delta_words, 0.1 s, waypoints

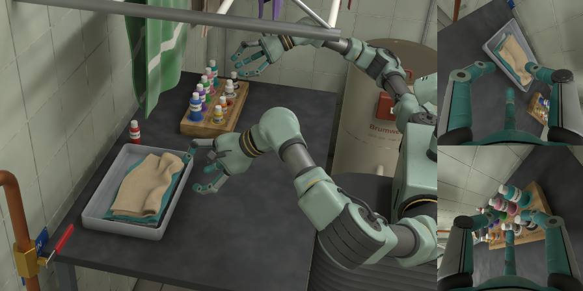R 90 910 1746, -88 45 -17, 44 89 9, 42, tips 0 -29 147, 25 15 147, -25 14 147. L -23 839 1092, -70 67 25, -63 -74 22, 59, tips 0 38 147, 32 -18 146, -32 -19 146. Base. Camera 1027, 2 57 82, 100 -3 0

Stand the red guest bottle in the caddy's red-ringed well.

R up 1 near 2 tipnear 1 open 1t500500500i500500501m500501500 L near 1 close 1t500498500i499500500m500500500 B500500500
